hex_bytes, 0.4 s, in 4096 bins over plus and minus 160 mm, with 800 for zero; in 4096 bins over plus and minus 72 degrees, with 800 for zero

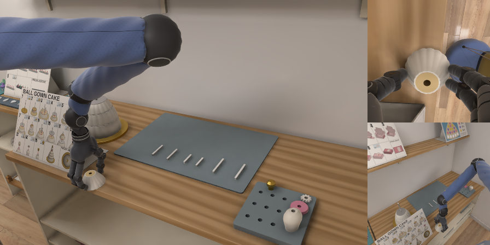R -427 758 997, -6 100 5, -52 1 -86, 73, tips 0 -51 177, 15 45 178, -15 44 178. Base. Camera 788, -5 49 87, 100 10 0

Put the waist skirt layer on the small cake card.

8008008008008008005038007648028008BC8018008D3800800800800
